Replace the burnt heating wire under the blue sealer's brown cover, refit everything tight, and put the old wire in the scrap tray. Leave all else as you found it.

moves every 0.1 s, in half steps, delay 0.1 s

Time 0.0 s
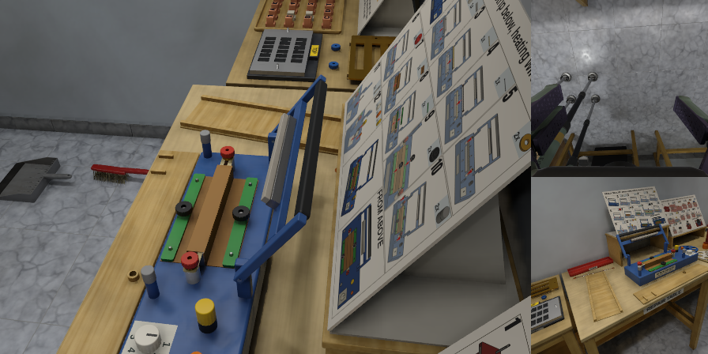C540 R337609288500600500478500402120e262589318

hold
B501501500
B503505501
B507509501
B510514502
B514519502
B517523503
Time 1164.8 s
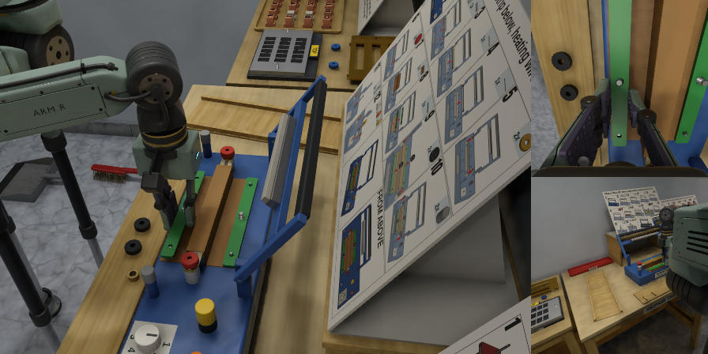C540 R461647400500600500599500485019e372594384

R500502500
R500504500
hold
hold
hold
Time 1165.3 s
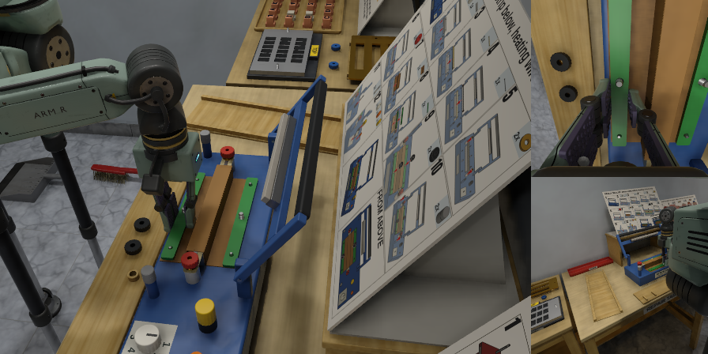C540 R461647400500600500599500485019e372594384

hold
R500500498500500500514
R500500498500500500510
hold
R500500500
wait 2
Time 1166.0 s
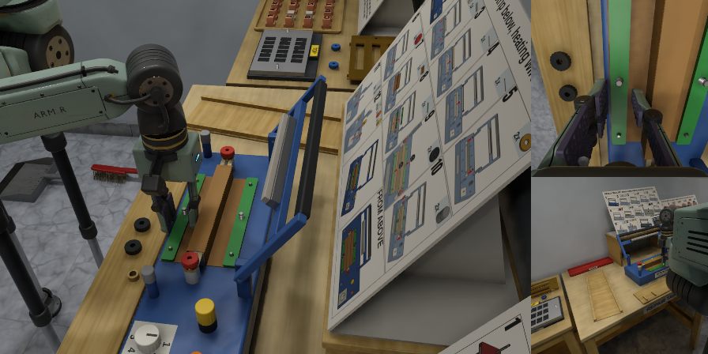C540 R461647399500600500599500485029e372594384

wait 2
R500490502
R500480502e499482504
R498474502
R493472505500500500510
R483478511
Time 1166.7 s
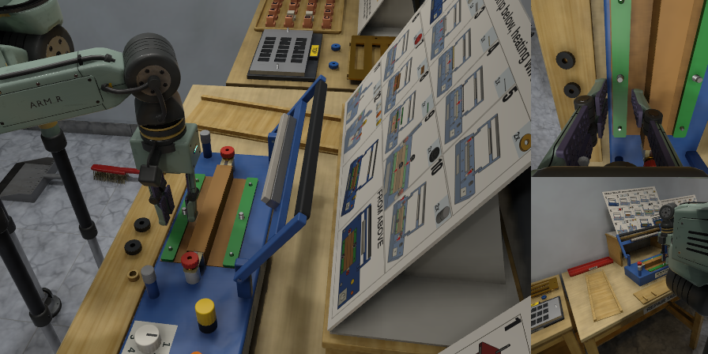C540 R460643400500600500599500485029e372592385

R472488516
R465494519
R463500519
R461502520e465498511
R460502522
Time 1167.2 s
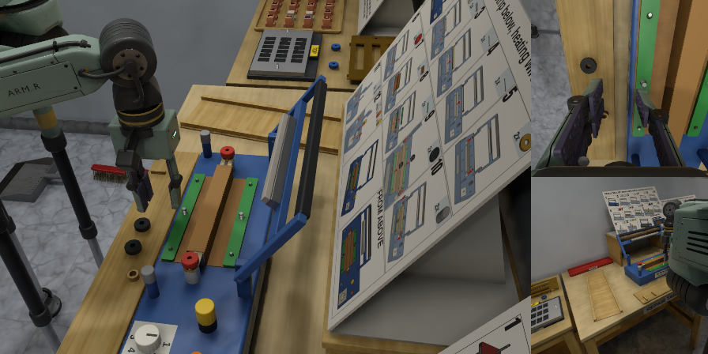C540 R452641404500600500599500485039e365591387

R463502520
R463506519
R467514517
R474524515e477508509
R486534509
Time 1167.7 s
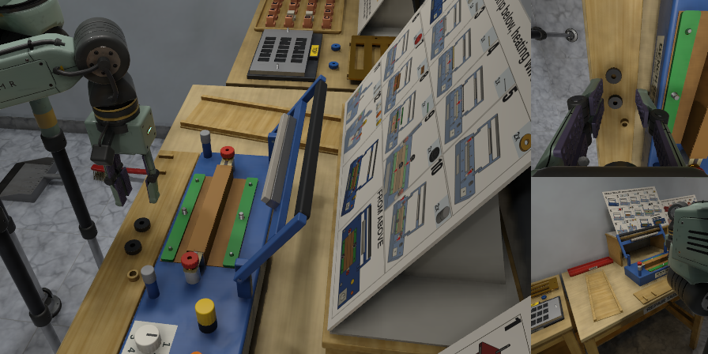C540 R442643410500600500599500485039e355593390

R495538503
R498536500
R498532500
R498528502
R500522500
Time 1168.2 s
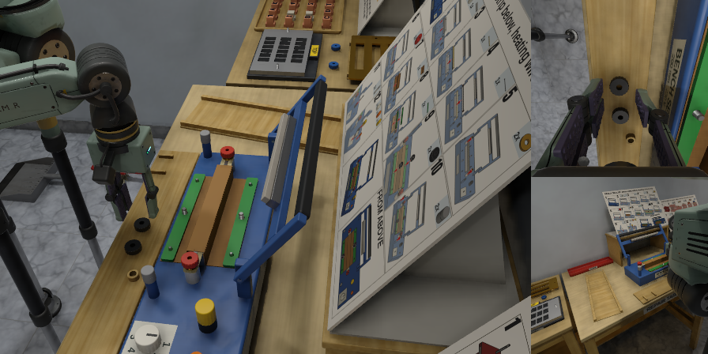C540 R440652410500600500599500485039e353597390

R500512500
Re502494500
hold
hold
hold
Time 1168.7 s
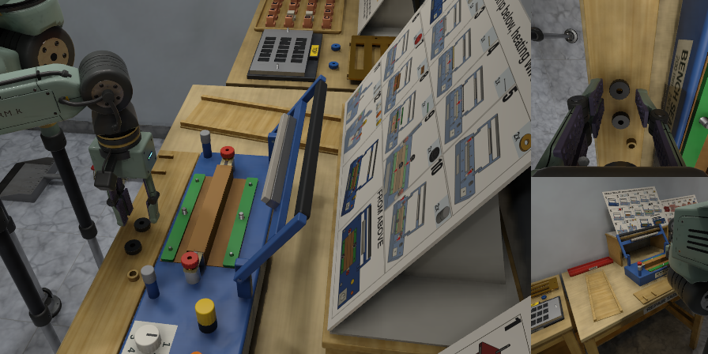C540 R440655411500600500599500485039e353598390

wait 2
R500504500
R500508500
R500510500
R500512498
R500512498
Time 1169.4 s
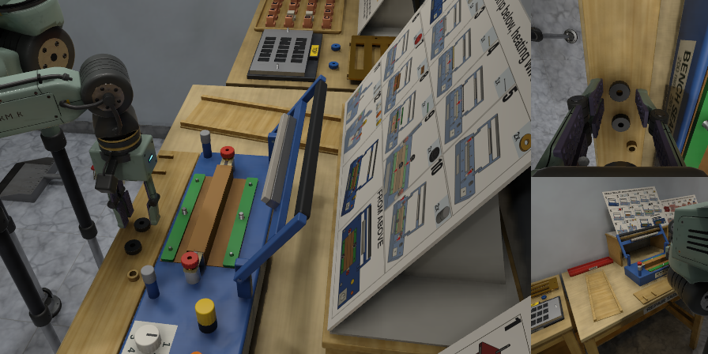C540 R440656411500600500599500485039e353599389

R498512500
R498510500
R500508500
R502506500
R500504500
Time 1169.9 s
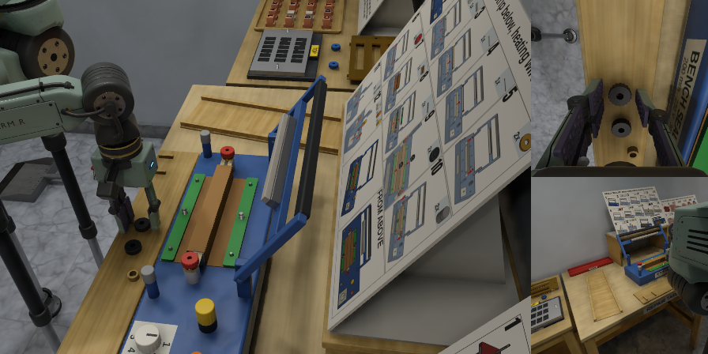C540 R440659410500600500599500485039e352601389

hold
R500502500
hold
hold
hold
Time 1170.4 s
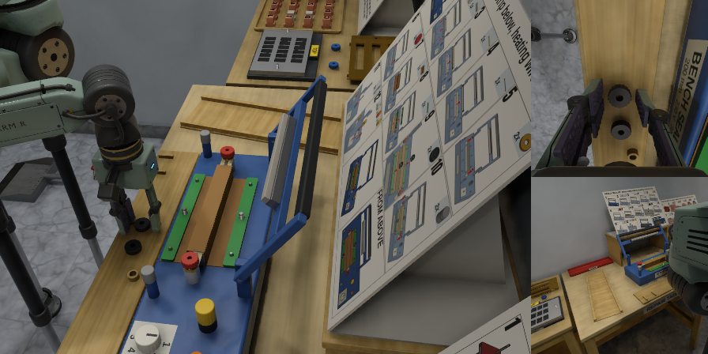C540 R440660410500600500599500485039e352601389

R500500500500500502484
hold
R500500500500500500500
hold
hold
hold
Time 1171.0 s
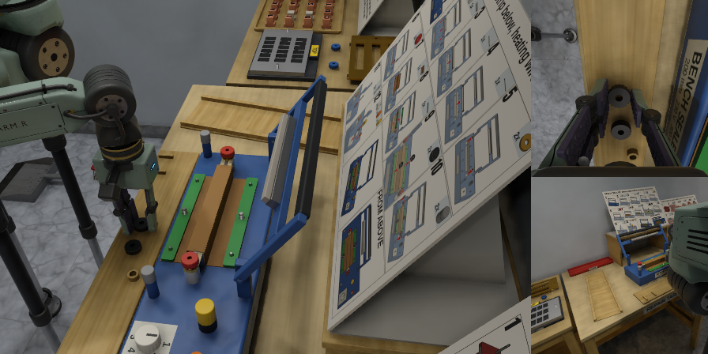C540 R440660410500600500599500485026e353601389

hold
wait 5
R500490500
R498482500
R498476498
R498474498
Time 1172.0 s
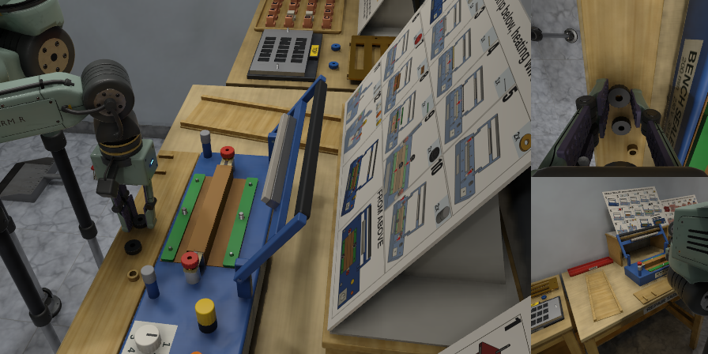C540 R440657410500600500599500485026e353600389

R498470500e497480505
R498466500
R500464500
R502464500
R504464501
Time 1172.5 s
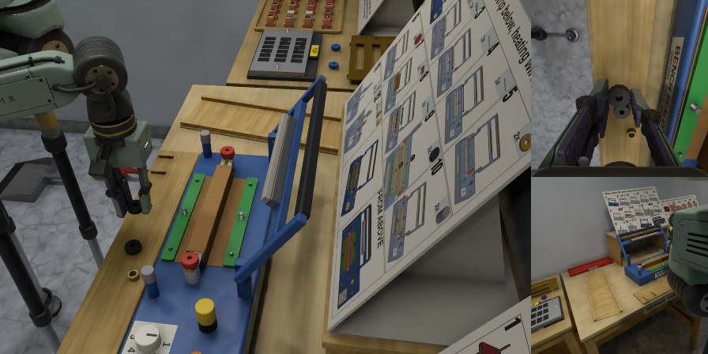C540 R440648410500600500599500485026e352596390

R506460499e506478501
R511462496
R520466494
R530478492
R537490492e535486489
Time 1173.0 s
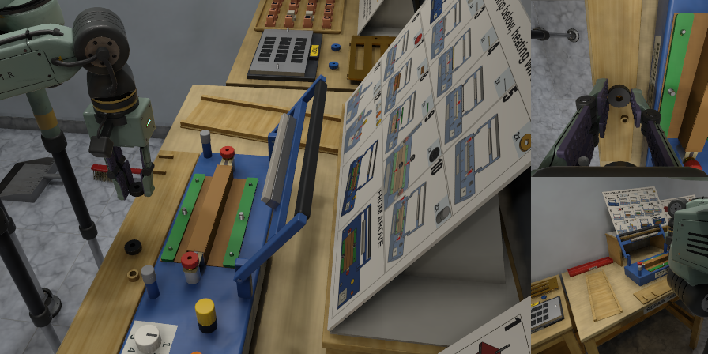C540 R443638409500600500599500485026e356591390

R541496491
R539500488
R537502490
R537500492e532494493
R537500492
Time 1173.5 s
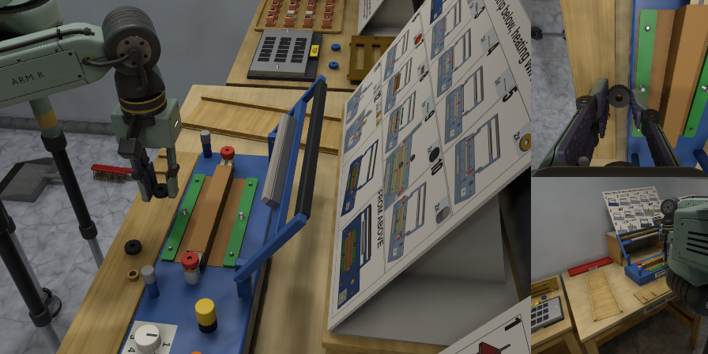C540 R454638407499600500599501485026e366589387

R532504493
R526512493
R517516496500500498500
R509518498
R500518500e498504500
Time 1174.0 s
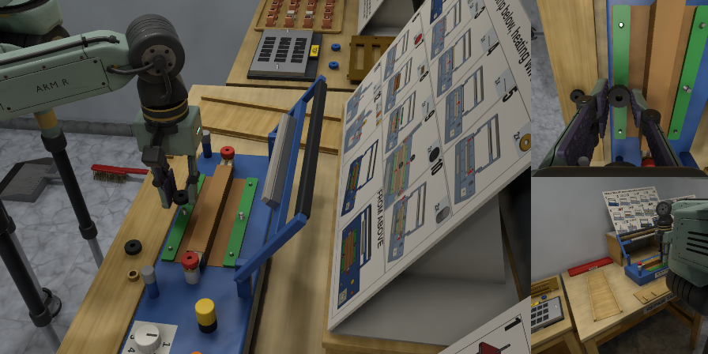C540 R461640405500600500599500485026e374589385

R498512500
hold
R500500500
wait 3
R502502500
R502504500
R500504500
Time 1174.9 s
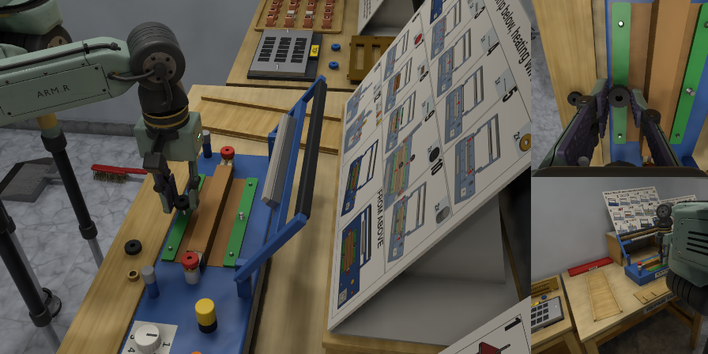C540 R461642405500600500599500485026e373590385

hold
hold
hold
R502500498
hold
R502502498
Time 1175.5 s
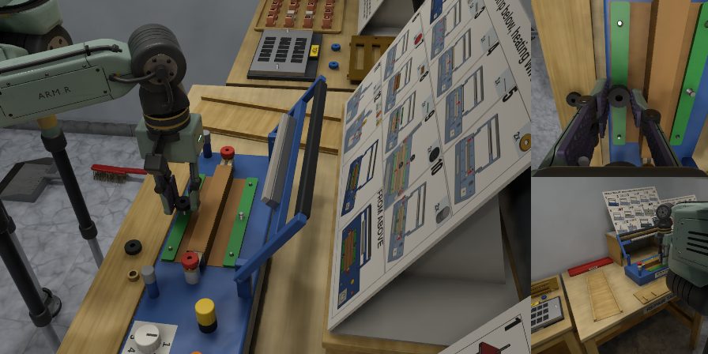C540 R461643405500600500599500485026e373590385

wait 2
R500502500
hold
R500504500
R502504500
R502506500
R502500500
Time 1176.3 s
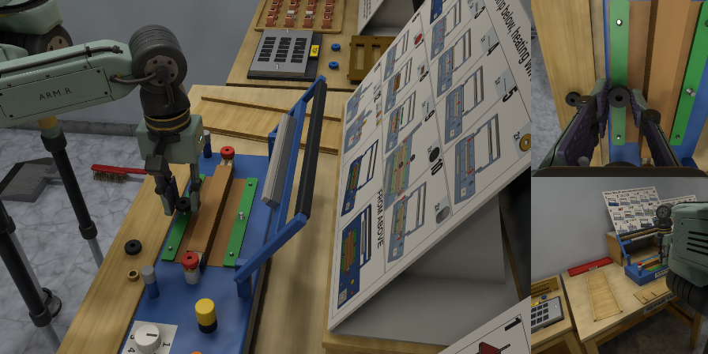C540 R461643404500600500599500485026e374590385

hold
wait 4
R502498502
R500498502
R500500502
hold
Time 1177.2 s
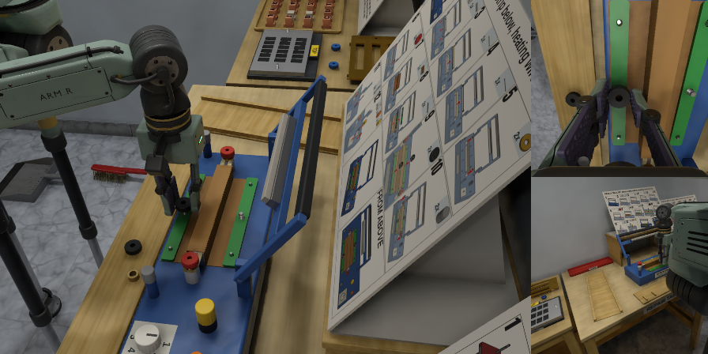C540 R461643404500600500599500485026e374590385

hold
R500502502
R502504502
hold
R500502500
hold
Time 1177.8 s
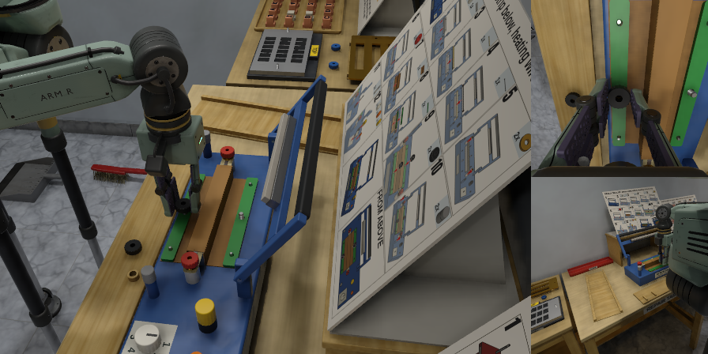C540 R461644405500600499599500485026e374591385

hold
hold
R500502502
hold
R502502502
hold
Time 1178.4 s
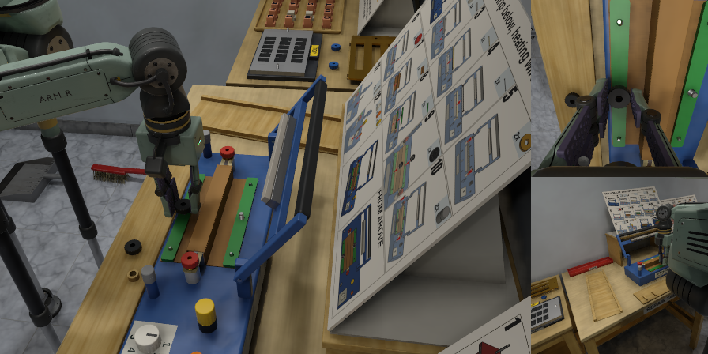C540 R461644404500600500599500485026e373591385

R500504502
hold
hold
R500506502
hold
R500500500
R500500502
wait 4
R500500502500528500500
R500502502500556500500
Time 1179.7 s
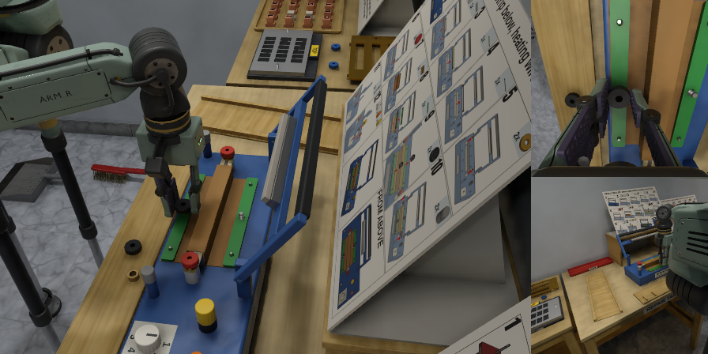C540 R461644404500600500598500482026e374591385

R500502502502570500500e497478505
R500502502502576500500
R500502502500580500500e498472510
R502502502500584500500
R502502502500586500500e498468510
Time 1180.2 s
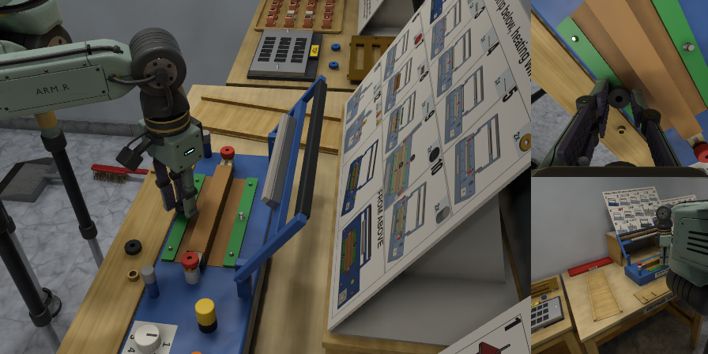C540 R461644404500600500565500424026e373586386

R502502502500588500500e499488504
R502502502500584500500e500508498
R502502502502580498500
R500502502502572498500
R500502500500564500500e501508496
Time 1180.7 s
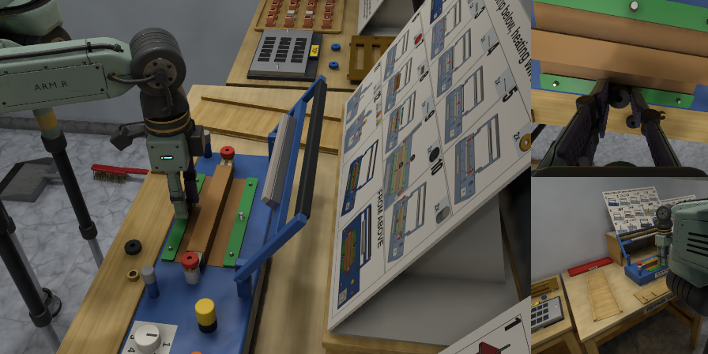C540 R461644404500600500493500400026e372583388

R502502500500540500500
hold
hold
R502502500500500500507
hold
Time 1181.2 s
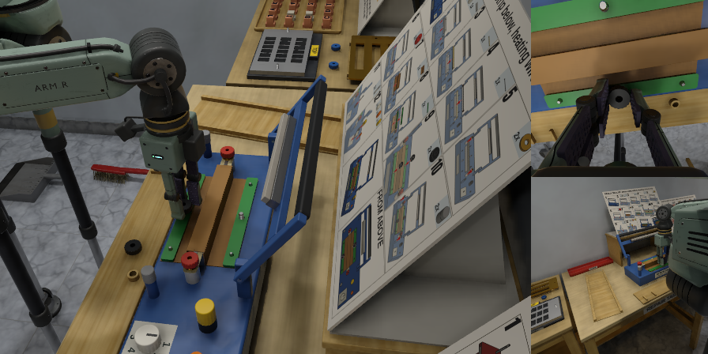C540 R461644404500600500470500405026e372583387

hold
hold
R498500500500496500500
R500500500500470500500
R500500500500440500500
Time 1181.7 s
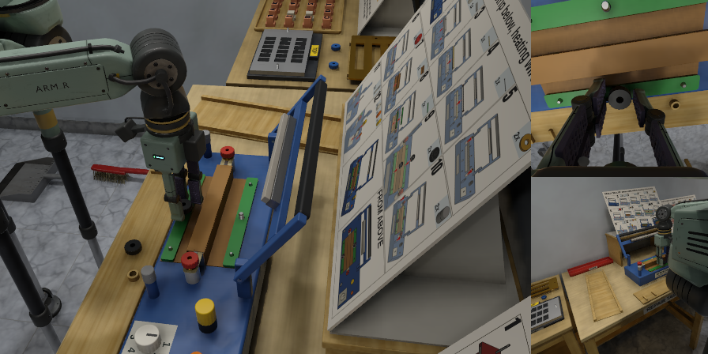C540 R461644405500600500473500404033e373584387

R500500498500422500500
R500500500500416500500e504528493
R502500500500410500500
R502500500500406500500e508526493
R500500500500402500500
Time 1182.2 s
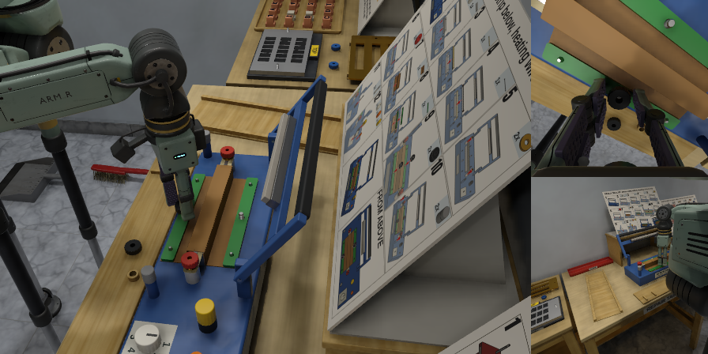C540 R462644405500600500548500412033e373592385

R500500502500400500500e508526493
R502500502500400500500
R500502500500400500500e507522495
R500502500500400500500e500492502
R498500502498398500500e497486503
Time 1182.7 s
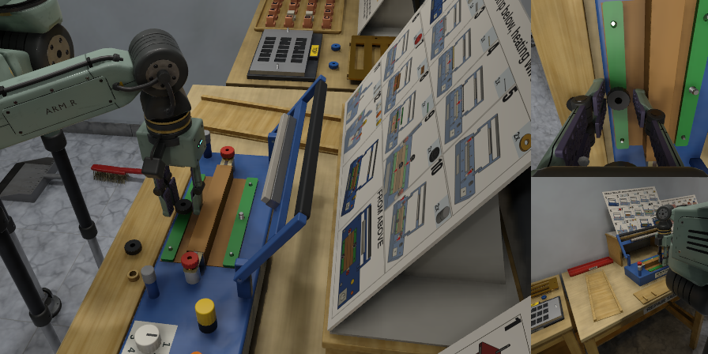C540 R462645405500600501599500488033e375599383

R498500502498402500500
R500500500500406500500e505514497
R500502500500410500500e499484504
R500500500500412500500e497486503
R498498500500418500500
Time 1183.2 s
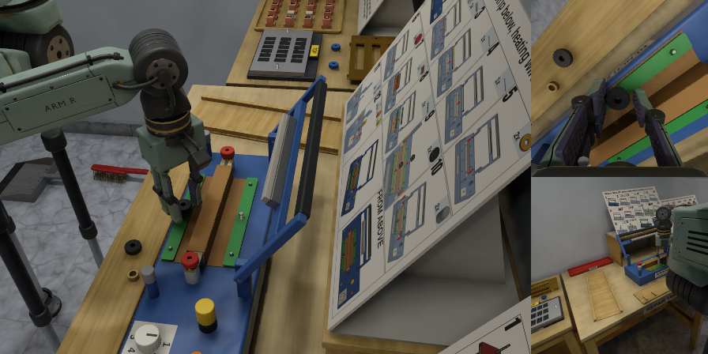C540 R461645405500600500571500570033e375597383

R500498500500428500500e505516497
R500500500500456500500
hold
hold
hold
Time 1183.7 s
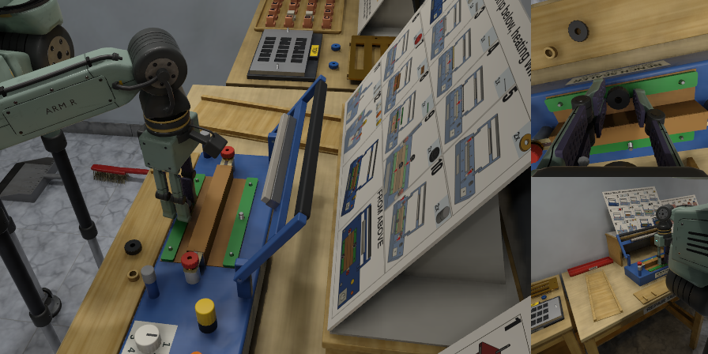C540 R461644405500600500535500594033e375600383

R500500500500500500490
hold
hold
hold
hold
hold
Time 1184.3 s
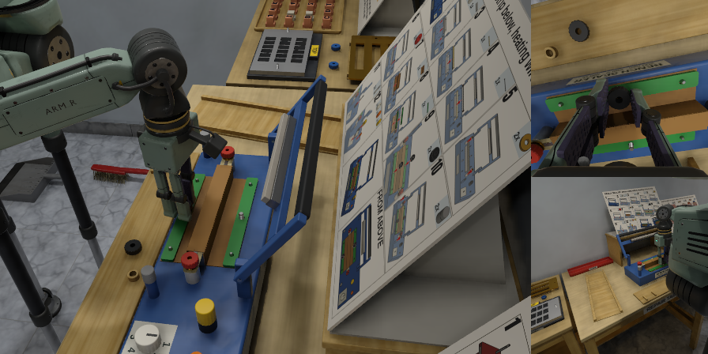C540 R461644405500600500535500594026e375600383

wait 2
R502500500500528500500
R502500500500558500500e500482502
R502500500500572500500
R502502500500576500500e497478503
R502502498500580500500
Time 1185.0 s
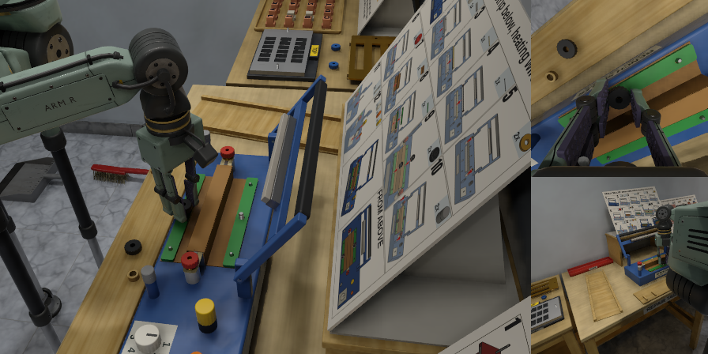C540 R461644405500600500570500571026e375597383

R502502498500582500500e497476505
R502502498500588500500
R504500499500590498500e496472507
R504502499500592498500
R504502499500594500500e496470509
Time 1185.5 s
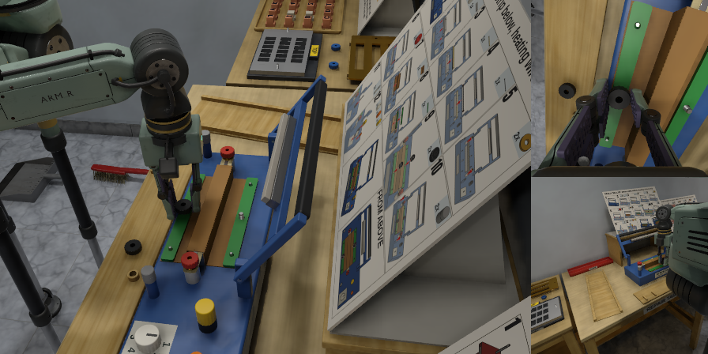C540 R461644405500600500600500499026e374591385

R504502499500592500500
R504502499498592498500e496470509
R502502498498592498500
R502502498500590498500e499488504
R504502499500588500500e500502500
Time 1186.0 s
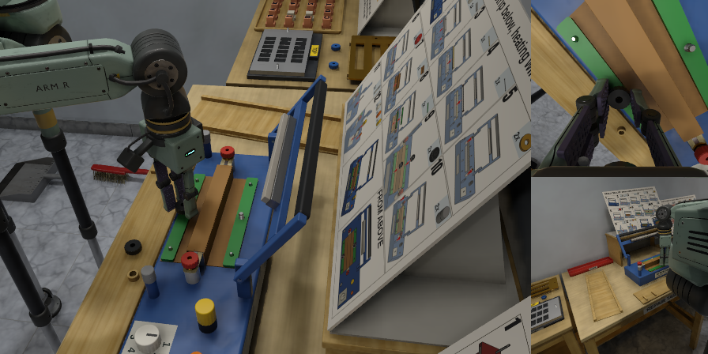C540 R461645405500600500565500424026e373583387

R504500499500586500500
R504500499498582498500e498494502
R503498497498578498500e499508496
R502498498500572498500
R502498498500566498500
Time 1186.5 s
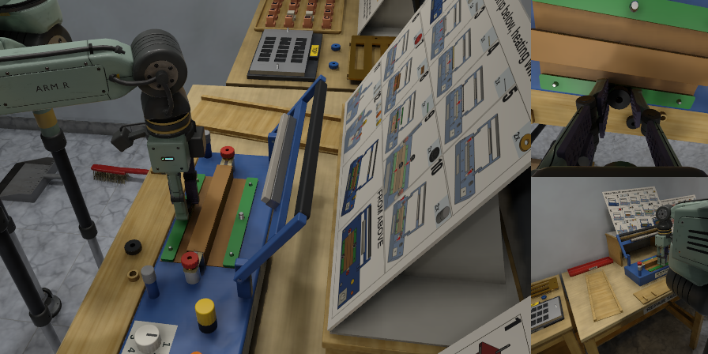C540 R461645404499600500493500400026e373583387

R504498499498540500500
hold
R502498498500502498500
hold
hold
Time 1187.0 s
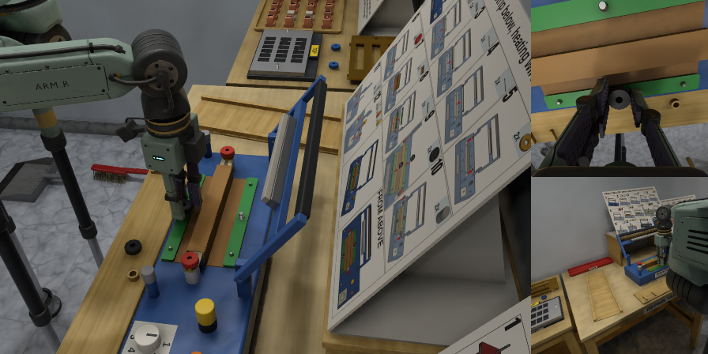C540 R461645404499600500469500405026e373581388

R500500500500500500500
hold
hold
hold
R500500500500500500508
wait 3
